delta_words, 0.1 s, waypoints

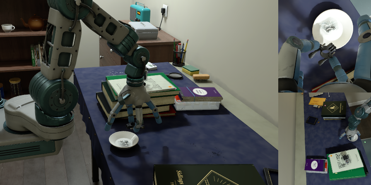R 3 556 948, 1 100 0, -31 0 95, 38, tips 0 -28 157, 98 0 156, 0 29 157, -98 0 156. Camera 634, 2 41 91, 100 -4 0

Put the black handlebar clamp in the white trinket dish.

R left 39 down 30 near 16 tipleft 1 close 14t500508497i500500500m500487495r500500500
